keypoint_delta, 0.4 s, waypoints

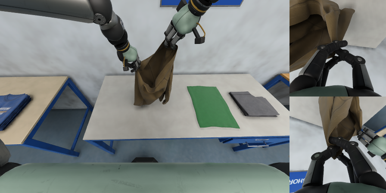R 112 193 445, -27 87 42, -84 -1 -54, 0, tips 0 -2 142, 23 -13 140, 0 11 150, -23 -13 140. L -56 326 461, 22 91 35, -97 19 12, 0, tips 0 2 139, 23 14 139, 0 -10 150, -23 14 139. Base. Head 0 52. Camera 1578, 0 79 61, 100 0 0

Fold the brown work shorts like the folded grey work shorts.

R492475498512510488512510488t500520487i500499499m500474488r500499500 L507512497500500503509498499t500487491i500500500m500526487r500500500 B500500500 E500500
